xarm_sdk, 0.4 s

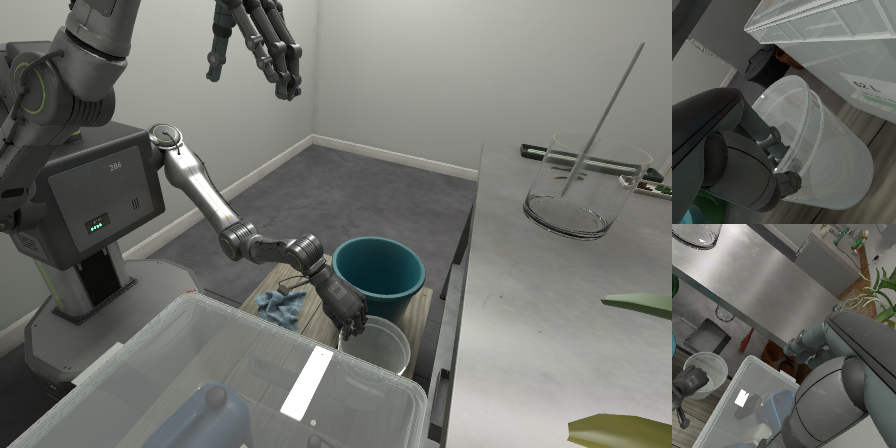R 704 -94 842, 0 0 -100, 100 0 0, 114, tips 18 -13 147, 25 124 148, 5 125 149, -15 125 145, -33 123 122. L 873 27 222, 20 14 -97, -93 34 -14, 0, tips 20 -45 148, 27 -60 150, 5 -60 147, -15 -60 146, -32 -63 130. Camera 1016 -545 950, -28 79 -55, 92 38 8
right.set_servo_cartesian([703.5, -94.1, 841.9, -179.8, 0.1, 90.0])
right.set_gripper_position(850)
right.move_thumb(17.7, -12.7, 147.0)
right.move_index(25.1, 124.1, 148.4)
right.move_middle(4.7, 124.6, 149.1)
right.move_ring(-14.9, 125.1, 144.7)
right.move_little(-33.4, 123.0, 122.4)
left.set_servo_cartesian([872.8, 27.5, 222.3, -171.8, 11.6, -108.7])
left.set_gripper_position(0)
left.move_thumb(19.6, -44.5, 147.7)
left.move_index(26.8, -59.9, 149.6)
left.move_middle(4.9, -59.6, 146.6)
left.move_ring(-14.8, -60.4, 145.7)
left.move_little(-31.6, -62.6, 129.8)

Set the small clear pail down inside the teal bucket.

right.set_servo_cartesian([703.5, -94.2, 842.0, -179.9, 0.1, 90.0])
left.set_servo_cartesian([866.4, 29.9, 337.1, -169.2, 11.9, -108.1])
left.set_gripper_position(4)
left.move_thumb(19.6, -69.8, 137.4)
left.move_index(23.5, -44.6, 142.8)
left.move_middle(5.0, -57.8, 145.6)
left.move_ring(-14.7, -56.0, 143.5)
left.move_little(-32.8, -62.5, 129.7)
